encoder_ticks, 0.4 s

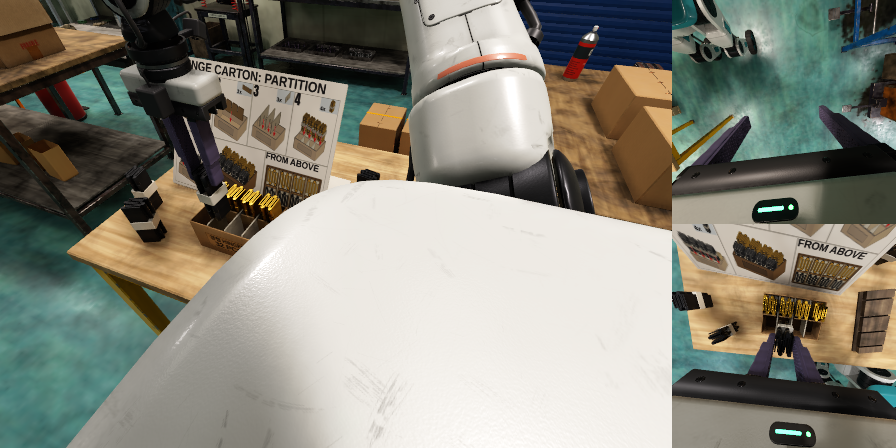R joints -31 131 19 95 -55 72 110, 453 -399 186, 0 0 -100, -100 4 0, 32. L joints -6 123 21 89 123 -102 10, 376 462 346, 0 0 -100, 0 100 0, 128. Torso joints 384. Base. Head -70 46. Camera 98 -76 504, 24 -65 -72, -94 -34 0
1700,3543,2267,3131,1419,2862,3296,32,1981,3442,2289,3058,3448,883,2166,128,384,0,0,2048,1253,2571

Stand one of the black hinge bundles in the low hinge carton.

1689,3542,2263,3134,1414,2846,3297,21,1982,3441,2288,3059,3447,882,2166,128,384,0,0,2048,1254,2571
